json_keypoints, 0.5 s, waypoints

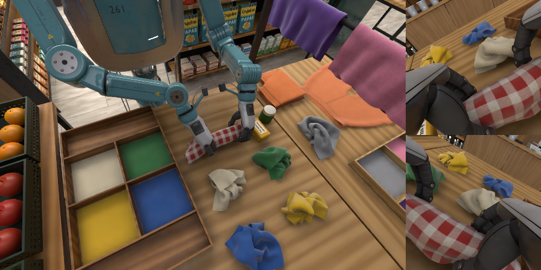R 545 100 799, 0 29 -96, 100 -1 0, 44, tips 15 12 124, 21 71 125, 4 70 126. L 548 211 797, 0 -29 -96, -100 0 0, 42, tips 16 -9 124, 22 -67 126, 4 -65 126. Base. Camera 822 -80 1379, -47 26 -85, 42 91 4
{"right": {"points": [544.6, 65.2, 913.5, 513.1, 100.1, 798.6, 576.9, 99.7, 798.7], "thumb": [14.9, 12.1, 124.3], "index": [21.4, 71.5, 125.1], "middle": [4.4, 70.4, 125.8]}, "left": {"points": [547.6, 245.3, 912.3, 516.7, 210.7, 797.4, 578.9, 210.4, 797.5], "thumb": [15.7, -9.2, 124.2], "index": [21.6, -67.2, 125.8], "middle": [4.0, -65.4, 126.1]}, "base": [0.0, 0.0, 0.000]}

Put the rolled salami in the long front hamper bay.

{"right": {"points": [523.4, 45.7, 963.9, 498.9, 80.6, 849.1, 548.5, 80.0, 849.0], "thumb": [16.7, 38.3, 119.4], "index": [20.9, 55.7, 121.2], "middle": [4.5, 59.5, 122.0]}, "left": {"points": [528.3, 224.9, 963.7, 505.1, 190.1, 848.7, 552.4, 190.2, 848.9], "thumb": [16.9, -38.1, 120.2], "index": [20.6, -49.2, 120.8], "middle": [4.7, -54.9, 122.6]}, "base": [0.0, -0.2, 0.000]}
